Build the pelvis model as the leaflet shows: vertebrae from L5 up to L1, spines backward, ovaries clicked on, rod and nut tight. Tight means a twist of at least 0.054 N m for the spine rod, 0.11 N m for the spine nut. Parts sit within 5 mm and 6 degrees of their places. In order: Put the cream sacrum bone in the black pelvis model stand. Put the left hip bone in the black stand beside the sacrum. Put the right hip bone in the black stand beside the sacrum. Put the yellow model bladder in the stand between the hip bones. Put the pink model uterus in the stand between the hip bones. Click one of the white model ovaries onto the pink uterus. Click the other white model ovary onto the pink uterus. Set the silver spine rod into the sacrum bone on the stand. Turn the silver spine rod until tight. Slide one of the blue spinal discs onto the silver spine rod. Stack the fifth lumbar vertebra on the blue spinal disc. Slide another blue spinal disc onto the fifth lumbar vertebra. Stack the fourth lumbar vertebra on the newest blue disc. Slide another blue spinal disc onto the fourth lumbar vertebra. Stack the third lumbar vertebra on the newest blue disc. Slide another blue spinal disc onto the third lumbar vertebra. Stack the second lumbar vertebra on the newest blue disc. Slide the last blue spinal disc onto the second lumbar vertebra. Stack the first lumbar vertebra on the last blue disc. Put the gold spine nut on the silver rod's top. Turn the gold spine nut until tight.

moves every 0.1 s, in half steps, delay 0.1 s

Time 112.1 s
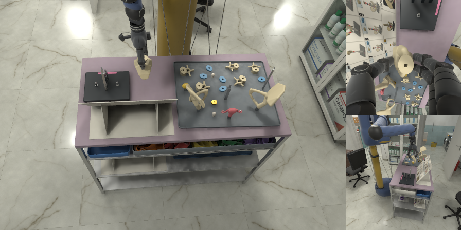C560 R479758471509599489492512599045t500465676i515532678m485533678e389671549

R394490497497500506500
R394492497497500506500
R395494494497500506500e492498558
R400500492498500508500e495504546
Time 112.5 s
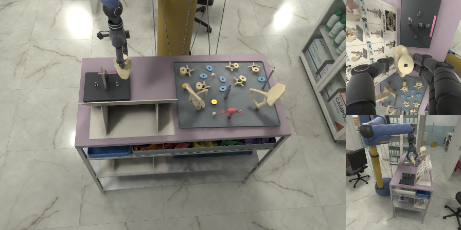C560 R452757469505599487491513599045t500465676i515532678m485533678e385669568

R407510486498500508500e495500534
R426518485e496492522
R457520491498502505500e496472509
R485516497e496462500
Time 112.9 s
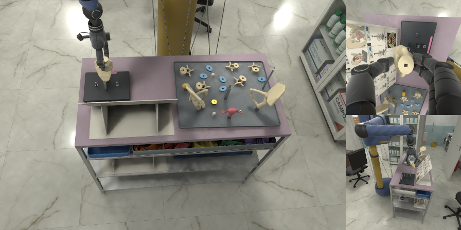C560 R433760466502599486491514599045t500466676i515532678m485533678e384666574

R499508498e498480496
Re500496496
hold
R504498503
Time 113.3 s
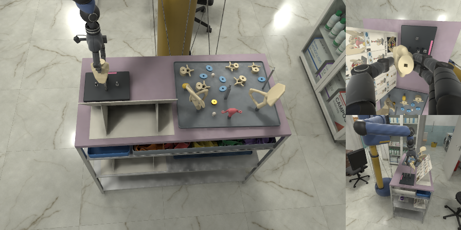C560 R432762466500599486491514599045t500466676i515532678m485533678e384663574

hold
hold
R504496500
R506496499
hold
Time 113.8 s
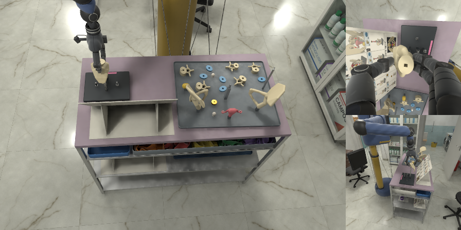C560 R432762466500599486491514599045t500466676i515532678m485533678e384663573

hold
hold
R503502501e499496498
R504508503499498498500e499482498
R504512503e500480496
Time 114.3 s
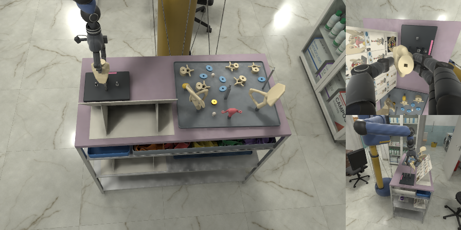C560 R433763466500599486491514599045t500466676i515532678m485533678e383661573

R502512504e501480493
R504512503e499474494
R504508503e500476491
R501502502
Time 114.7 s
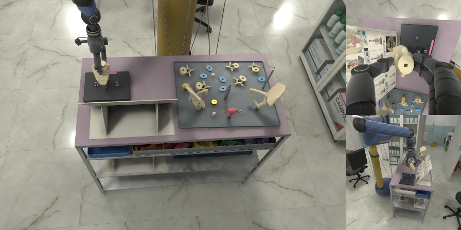C560 R433766466501599486491514599045t500466676i515532678m485533678e383656572

R503496501
hold
hold
R501504502
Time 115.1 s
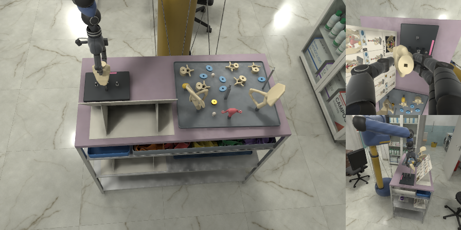C560 R433766466501599485491515598045t500466676i515532678m485533678e383655572

R501512502
R502514499
R502512499
R501508502
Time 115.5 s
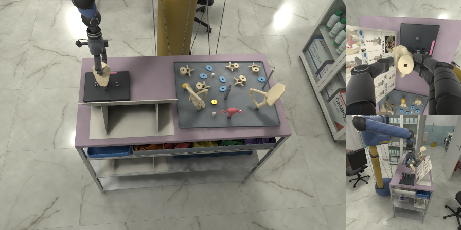C560 R433769466501599485491515598045t500465676i515532678m485533678e383656572

hold
hold
R503502501
R504510503
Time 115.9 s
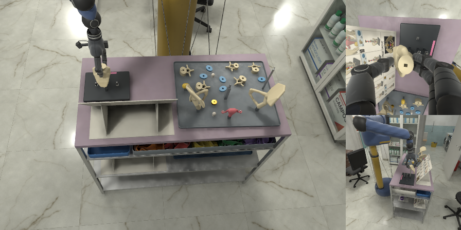C560 R432770466501599485491515598045t500465676i515532678m485533678e383656572

R504514503e499514498
R502514504
R502514504
R502510504
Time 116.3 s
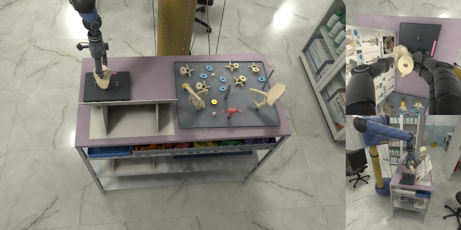C560 R432774466501599485491515598045t500465676i515532678m485533678e384657571

R502504504
hold
hold
Rt500506499i500496499m500495499
Rt500501500i500499500m500499500
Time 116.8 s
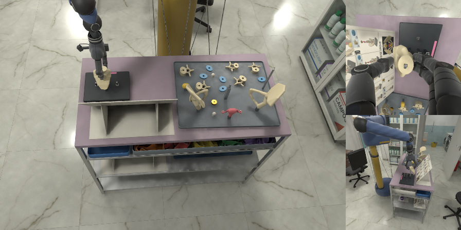C560 R432775466501599485491515598045t500465676i515532678m485533678e384658571

Rt500499500i500502500m500502500
Rt500498500i500503500m500503500
Rt500497500i500504500m500504500
Rt500493500i500508500m500508500
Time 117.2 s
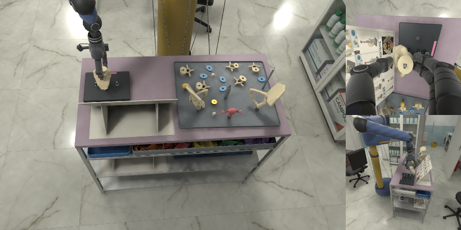C560 R432775466501599485491515598050t500462677i515534678m485535678e384658571

Rt500492499i500508500
Rt500496500
hold
hold
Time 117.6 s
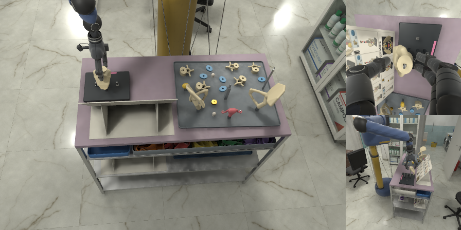C560 R432775467501599485491515598064t500455676i515542678m485542678e384658571

R503490501
R503476501
R503458501
R504444500e498490508
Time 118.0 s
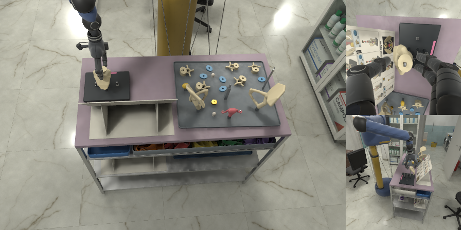C560 R432772467501599485491515598064t500456677i515542678m485542678e383657572

R509446500502502499500t500509500i500492500m500492500e499484498
R518460500503506496500t500502500i500499500m500499500e502462483
R538476498506508494500t500506499i500496500m500495500e506462460
R568486496509512491500t500505500i500495500m500495500
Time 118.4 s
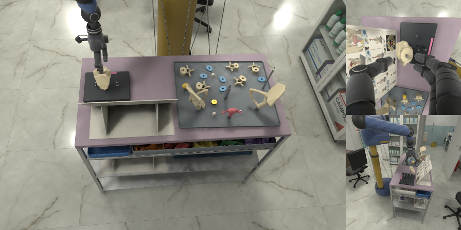C560 R436762467503599487495513599056t500460677i515539678m485539678e384649570

R591488492510514488500i500495500m500495500
R601490494511516487500t500504500i500495500m500495500
R606490496512514489500i500499500m500498500e515516422
R614492496512514489500t500506498i500495499m500495499e520518417
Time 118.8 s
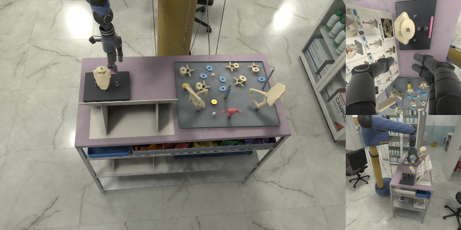C560 R457760466510599494507505600045t500466677i515534678m485533678e386651556

R615490496512514489500t500502500i500499500m500499500e521514416
R613490492513514491500t500504499i500496499m500496499e527518411
R612488488512514493500t500498501i500500501m500501501e529512405
R611490487512516493500e534512407
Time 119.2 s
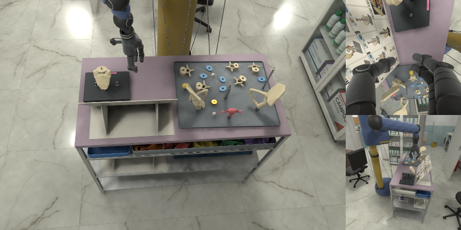C560 R478759465515599501516497599039t500470676i515531677m485530677e390653543

R611488484514516493500e540510404
R608490481515516494500
R606488478516516496500t500499500
R605486476519516497500
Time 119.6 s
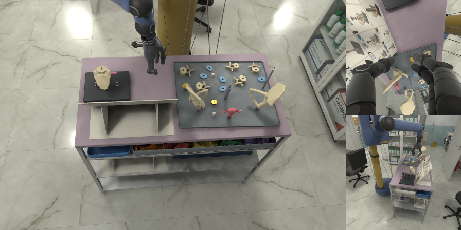C560 R505757461520597510529484594042t500468677i515532678m485532679e402655516

R607482466520518499500
R606480457518520500500
R603482447521522500500
R593486440522522504500
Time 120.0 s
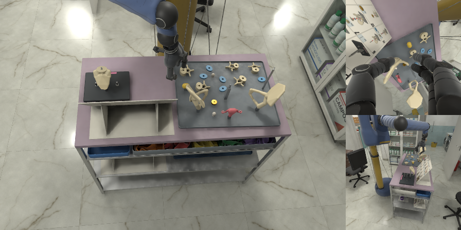C560 R527753452522595522543470585042t500467676i515532678m485532679e420655492

R579492427524524507500
R563498410526524511500e610498401
R539508411526522511500e605490417
R516516424522520511500e590486434
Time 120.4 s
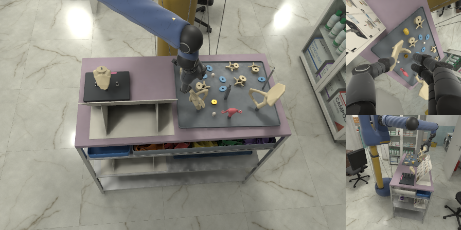C560 R541753436521591535557460571042t500467676i515532678m485532679e437656476

R499522451515516510500e562488456
R495520478508510507500e540488472
R495512496504506503500e520496487
hold
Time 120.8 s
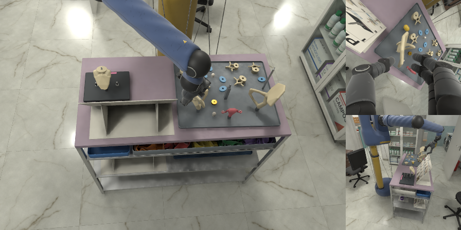C560 R541758426520588544567455560042t500467676i515532678m485532679e452653466

R499500503
hold
hold
hold
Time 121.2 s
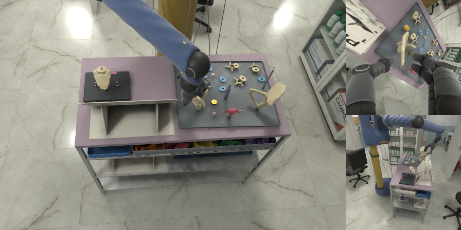C560 R541759426520588543567456560042t500467676i515532678m485532679e452653466

R500496504
R497494506
hold
R498496505
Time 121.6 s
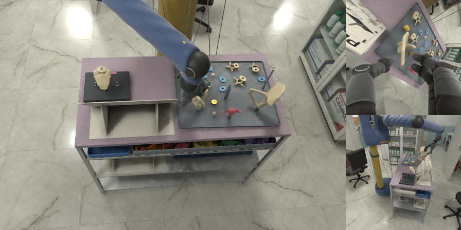C560 R541758426520588543567456560042t500467676i515532678m485532679e452653467

hold
hold
R503506510
R506518515e507498496
R510536519e512496493
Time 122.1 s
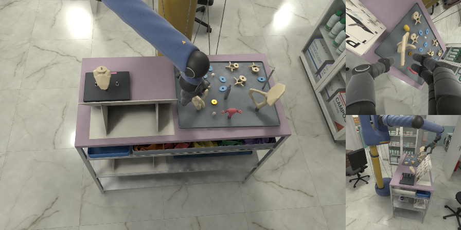C560 R541760427520588543567456560042t500467676i515532678m485532679e451653467

R513550525e511502492
R512552527e509516495
R510544527e505514497
R507530521e504512498
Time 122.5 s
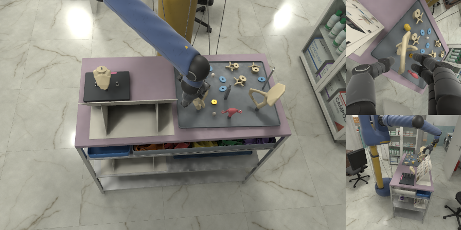C560 R544771432519588543567456560042t500467676i515532678m485532679e453654466

R505518513
R502508508
hold
hold
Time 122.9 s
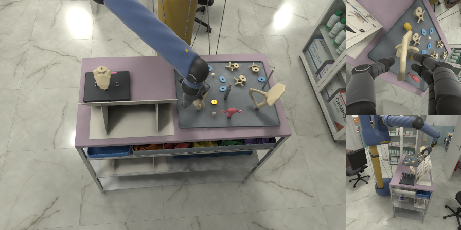C560 R544775434520588543567456560042t500467676i515532678m485532679e453655466

Rt500504500i500495500m500495500
Rt500505500i500494500m500494500
Rm500494499
Rt500505500i500494499m500494499
Rt500505500i500494500m500494500
